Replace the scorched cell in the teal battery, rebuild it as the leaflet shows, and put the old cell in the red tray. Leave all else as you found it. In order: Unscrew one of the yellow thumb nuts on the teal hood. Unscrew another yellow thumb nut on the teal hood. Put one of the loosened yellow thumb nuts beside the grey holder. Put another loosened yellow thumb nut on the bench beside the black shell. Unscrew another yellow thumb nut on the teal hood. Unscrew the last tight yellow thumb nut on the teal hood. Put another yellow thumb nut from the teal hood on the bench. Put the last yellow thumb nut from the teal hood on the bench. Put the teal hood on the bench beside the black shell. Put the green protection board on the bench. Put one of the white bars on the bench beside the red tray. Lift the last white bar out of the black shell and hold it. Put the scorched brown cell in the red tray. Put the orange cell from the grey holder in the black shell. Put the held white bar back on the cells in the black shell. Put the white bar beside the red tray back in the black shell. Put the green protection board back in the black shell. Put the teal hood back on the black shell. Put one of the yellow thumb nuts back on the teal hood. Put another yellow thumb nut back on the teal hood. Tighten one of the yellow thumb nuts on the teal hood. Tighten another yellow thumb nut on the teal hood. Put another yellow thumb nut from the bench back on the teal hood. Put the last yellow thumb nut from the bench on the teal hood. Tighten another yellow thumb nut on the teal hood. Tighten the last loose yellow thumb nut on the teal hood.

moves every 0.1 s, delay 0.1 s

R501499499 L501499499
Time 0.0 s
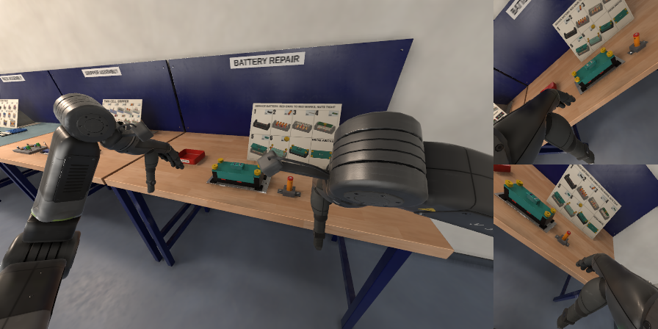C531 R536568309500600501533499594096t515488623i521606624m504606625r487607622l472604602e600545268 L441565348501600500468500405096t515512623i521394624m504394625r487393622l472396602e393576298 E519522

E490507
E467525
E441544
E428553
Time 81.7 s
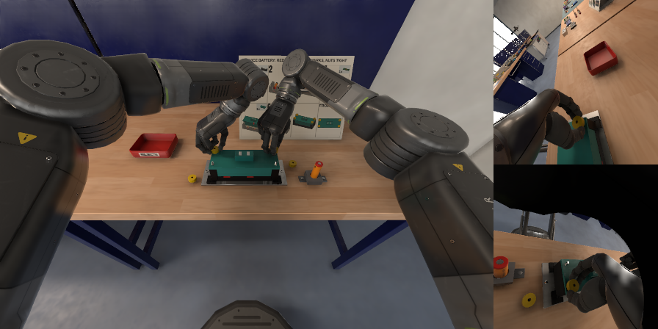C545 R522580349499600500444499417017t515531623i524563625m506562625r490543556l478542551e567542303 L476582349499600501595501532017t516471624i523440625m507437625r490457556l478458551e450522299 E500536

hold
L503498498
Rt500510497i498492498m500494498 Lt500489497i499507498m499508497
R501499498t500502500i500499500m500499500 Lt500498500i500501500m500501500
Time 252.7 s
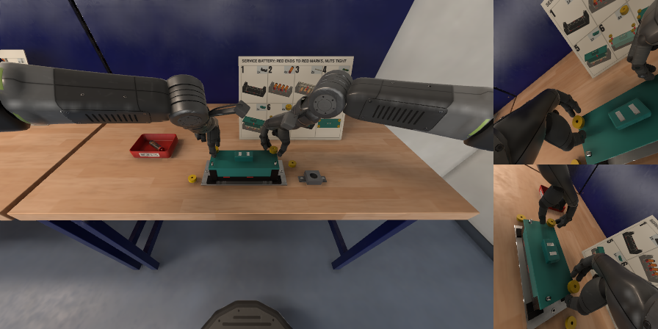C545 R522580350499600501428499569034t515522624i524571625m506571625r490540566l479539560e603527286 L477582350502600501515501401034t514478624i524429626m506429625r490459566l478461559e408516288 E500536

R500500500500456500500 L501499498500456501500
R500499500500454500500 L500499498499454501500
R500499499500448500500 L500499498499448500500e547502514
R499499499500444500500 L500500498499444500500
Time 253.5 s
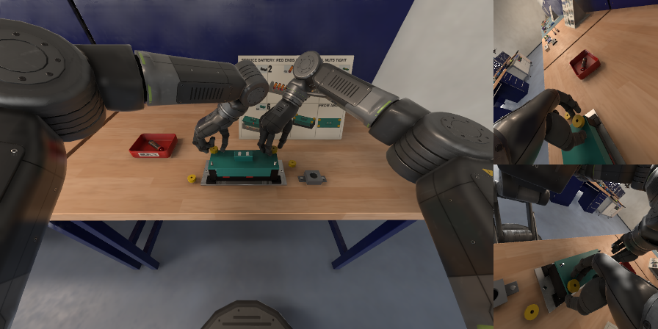C545 R521580349498600499425498434034t515522624i524571625m506571625r490540566l479539560e579542301 L476582349499600502600501508034t514478624i524429626m506429625r490459566l478461559e443517297 E500536

R499498498500476498500 L500500498500476500500
R500497498501493498500 L500499498
L500499498
hold
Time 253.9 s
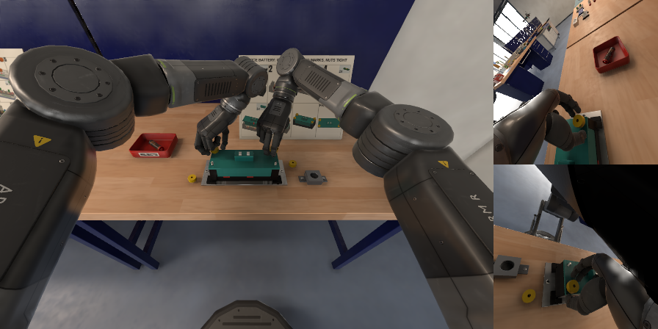C545 R522579348499600499450498413034t515522624i524571625m506571625r490540566l479539560e563541303 L476582349499600501592501539034t514478624i524429626m506429625r490459566l478461559e451522299 E500536

Rt500505500i500496500m500495500 Lt501495500i500506499m500504500
hold
R500499498t500505500m500495500 L499499499i500506500m500504500
Rt500505500i500496500m500495500 L499499499t500496500i500504500m500504500
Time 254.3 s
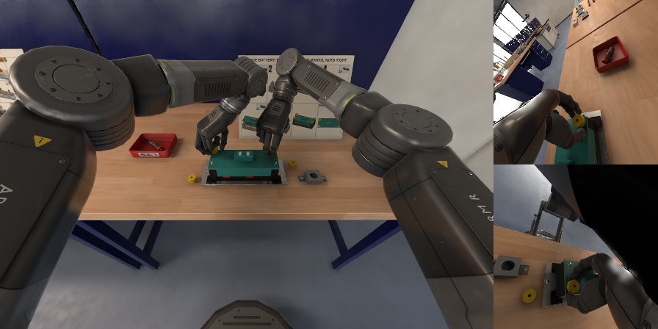C545 R522579348499600499450499414026t515526624i524568625m506567625r490540566l479539560e562540303 L476582349499600501592501539026t515474624i524433625m506433625r490459566l478461559e451522299 E500536

Rt500504500m500495500 L499499499t500496500i500499500m500504500
Rt500502500i500496500m500495500 Lm500504500
Rt500499500i500496501m500500499 Lt500501500i500501500m500499500
Ri500496500m500500499 Lt500493498i499505499m500502499
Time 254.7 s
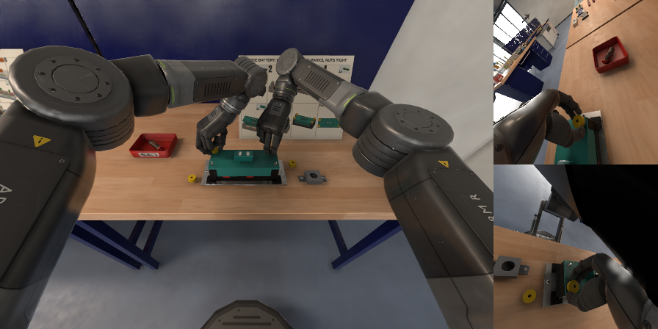C545 R522579348499600499450499414021t515528625i524564625m506564626r490540566l479539560e563540303 L476582349499600501592501539022t515471624i524433625m506436625r490459566l478461559e451522299 E500536

R500500499500510500500i500495500 L500499499500510500500t501485495i499509498m500506497r500500497l501500498
R500500499500532500500t500505499i499498499m500497499 L500499499500532500500t502482495i499509498m500508497
R501500499500550500500t501513497i499495498m500494498r500500498l500501498e563502488 L500498498500550500500t501487496i499507498m500506498l501500497e473476491
R501499498501557500500t502520494i498492497m499491497r500500497l500500497 L500498498500556500500t501486496i499508498r500500497
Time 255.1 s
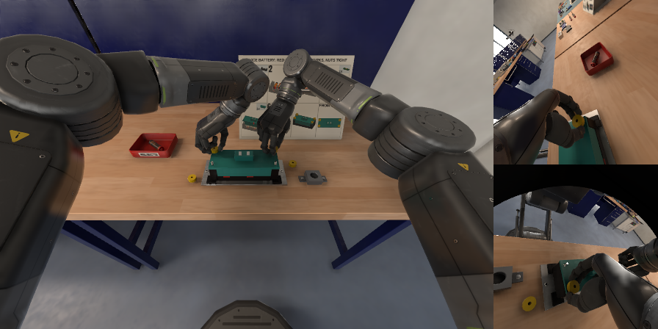C545 R522580348500600499427499432020t515528625i524562625m506565625r490540566l479539560e570541302 L476582349499600501600501509018t516469624i524436625m506436624r490460563l479461558e448520298 E500536

R501499498501558501500t503521493i498489497m499488496 L500499499500557500500t501485495i498509497m499507497l500500498e462482488
R500499499501558501500r500500497l501500497 L500499499500557499500t501483495i498511497m499508497r500500497l500500498
R500499499500556501500i498489496r500500497e540482475 L499499498500555500500t501482494m500509497r500500497l500500498e455493487
R500499499500551501500l501501498e526472478 L499499499500549500500l500499498
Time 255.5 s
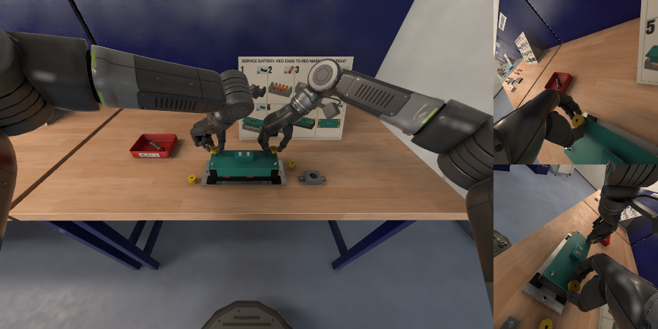C545 R522580350500600500400500508017t515531624i524561625m506564625r490540562l479539556e595540294 L476583350501600501574500433017t516469624i524436625m505437624r491460560l479460555e431512294 E500536

R500499499501546501500m500489495r500500497l500500498 L500499499500545500500t500482494m500508497r500499497l500499498
R500499499501543501500e505467485 L500499499500542499500t499484495i499510497m500507497l500499498
R500499499501541501500r500500497l500500498 L500499499500541499500t499489497i499508498m500505498l500499498
R500499499500540500500 L500499499500539500500r499499499e468514490
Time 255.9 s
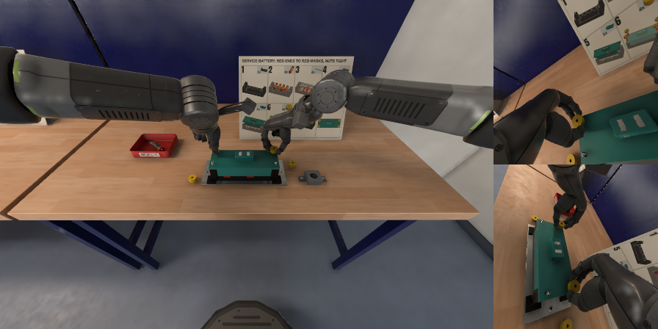C545 R522580350499600501426499568017t515531624i524561625m506564625r491540559l479539554e603527286 L477582349501600501517500402017t516469624i524436625m506437625r491459557l479459552e414513289 E500536

R501499498500541500500 L500500499500540500500r499499499l500499499
R502499498500542500500r499501499l500501499e481484504 L500500498500542500500t500488496i499507498e474518492
R502499498500542499500e480493509 L500500498500542500500t500487496r500499499
R502499499500542499500 L501500498500541500500t501485495i498508497m500506497
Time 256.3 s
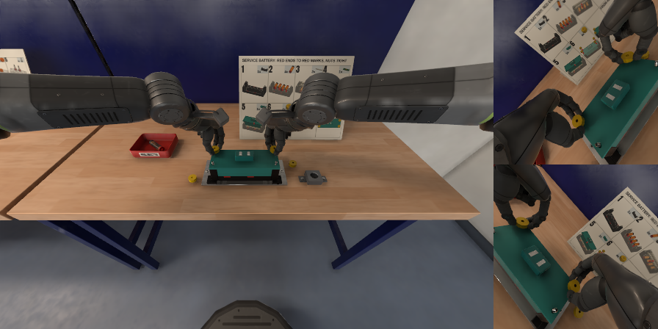C545 R523580350499600501477499597017t515531624i524562625m506564625r490540558l479540552e597516284 L477582349501600500459500409018t515469624i524436625m506437625r490458556l478458551e401520284 E500536

R502499499500542499500t502518494m500488495r500501499l500501499 L501500499500541500500t501483494i498509497m500508497e488538506
R502499499500542499500e462488510 L500500499500541500500t501482494i498510497
R502499498500543499500 L500500498500542500500t501484495i499509498m500507498e504536514
R502498498500545499500r500502499 L501499498500545500500t501482494i499510497m500508497
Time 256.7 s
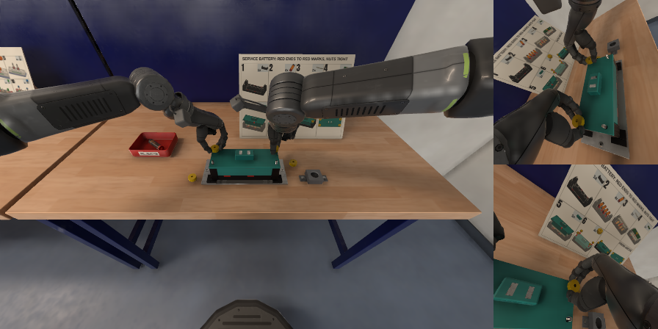C545 R524580349500600501537499593017t516531624i524562625m507564625r490541557l478541551e585512288 L477582348501600499415500447017t515469624i524436625m506437624r490457556l478458551e396532286 E500536

R502499498500548500500 L501500498500549500500
R502499499500553500500t500517494i498490496m499490496e454507513 L501500499500554501500e538515526
R502499499500556500500t499515495i498491497m499491497 L502499499500557501500
R501499498500557499500t499517495 L502499499500557501500
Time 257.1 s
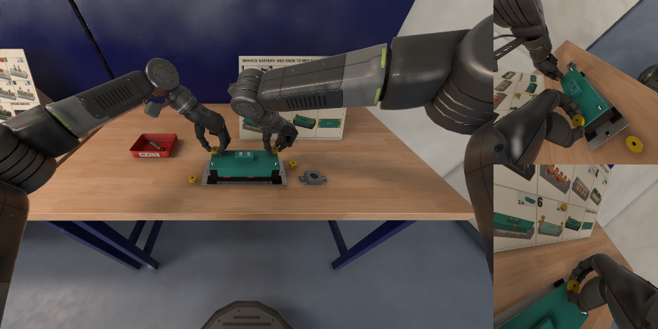C545 R524580349501600501590499544017t516530624i524561625m506563625r490543556l478541551e567512293 L477583348500600499402500518017t515469624i524437625m506437625r490457556l478458551e406543294 E500536

R501499498499556500500t500519494i498491497m500491496 L502499498500557501500e567498523
R501499497500555500500t501520494i498490497m500490496 L502499498500556501500
R501499497500538500500 L502499498500539501500
R500499497500515500500e489508502 L502499497500517501500
